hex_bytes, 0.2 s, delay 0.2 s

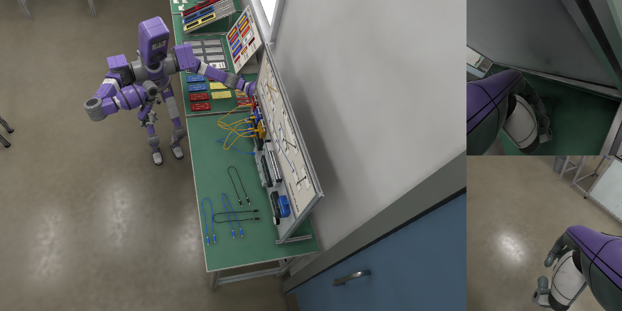R -347 1427 1055, 33 94 -4, -80 26 -54, 9, tips 18 30 106, 18 64 108, 6 44 74, -10 40 66. L 336 1556 1147, 15 98 -10, 33 5 94, 0, tips 17 -38 107, 19 -51 108, 6 -44 70, -10 -40 62. Base. Camera 1576, 7 85 52, 100 -8 0

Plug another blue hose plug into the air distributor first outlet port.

800800800800800800E738008008008008008008008008008008008008008507377FB7EC802FFF8008008008008008008017FF7E78007F97F3800800800
